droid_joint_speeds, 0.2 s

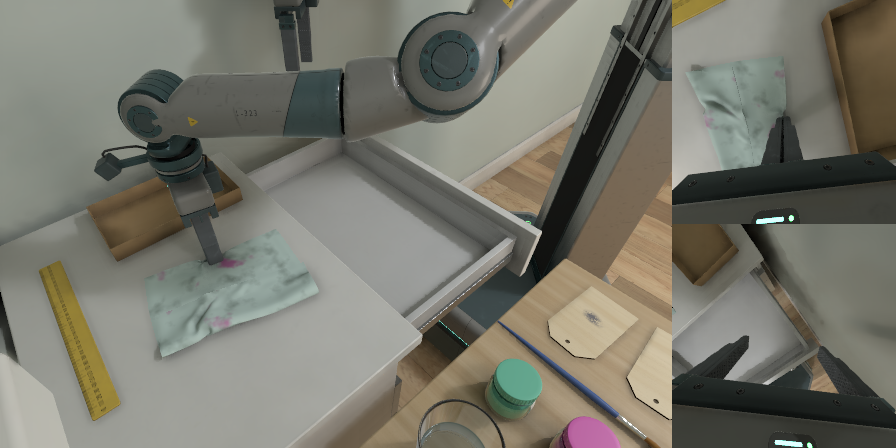R joints 47 -5 -47 81 33 -115 54, 599 64 911, 0 0 -100, 0 -100 0, 128. L joints 44 28 -25 51 35 -90 33, 692 456 773, -2 3 -100, 55 -83 -4, 2. Torso joints 811. Camera 425 882 1268, 10 -71 -69, -99 -11 -4

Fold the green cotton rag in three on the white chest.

[0.00, 0.00, 0.00, 0.00, 0.00, 0.00, 0.00, 0.00, -0.03, 0.02, 0.02, 0.04, 0.02, 0.01, 0.00, 1.00, 0.000]
